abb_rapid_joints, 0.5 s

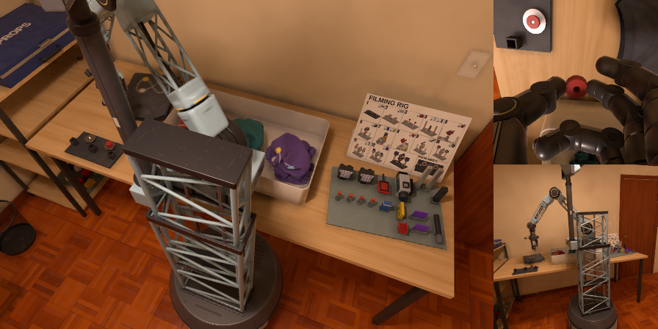R joints -70 35 -2 105 1 41 66, 295 605 224, 0 -1 -100, 100 2 0, 22, tips 0 -23 177, 30 31 178, 0 22 180, -30 -25 119. Torso joints 580. Base. Camera -507 -310 1181, 57 22 -79, 36 -93 0
MoveAbsJ [-70.0,34.8,-1.5,105.0,1.4,40.8,66.3], vmax, fine, tool0;
g_MoveTo 22.1;
Set_thumb [0.0,-23.1,177.2];
Set_index [30.3,30.8,178.0];
Set_middle [0.0,22.2,179.5];
Set_ring [-30.3,-25.3,119.1];
Set_torso [579.8];
Set_base [0.0,0.0,0.0];

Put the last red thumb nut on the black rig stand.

MoveAbsJ [-80.5,47.7,-1.9,85.4,1.6,46.9,78.8], vmax, fine, tool0;
g_MoveTo 7.5;
Set_thumb [0.0,-17.4,175.6];
Set_index [30.3,31.0,178.0];
Set_middle [0.0,13.7,176.6];
Set_ring [-30.3,-25.3,118.9];
Set_base [0.0,0.1,0.0];
